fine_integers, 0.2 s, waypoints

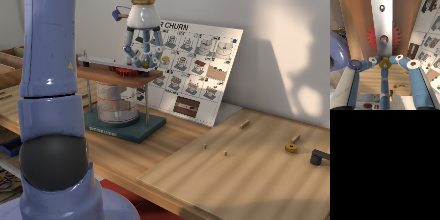R 469 169 211, 0 -1 -100, 92 -39 0, 24, tips 0 -20 146, 18 9 146, -17 9 146. Base. Camera -228 -477 475, 71 59 -39, 64 -77 -1
46911,16915,21135,26188,17265,-74,2358,0,-1972,14623,1754,950,14605,-1743,918,14601,0,0,0

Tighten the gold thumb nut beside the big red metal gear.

47003,16981,21210,27605,14923,55,860,0,-1091,14281,748,288,14102,-850,408,14195,2,-1,1
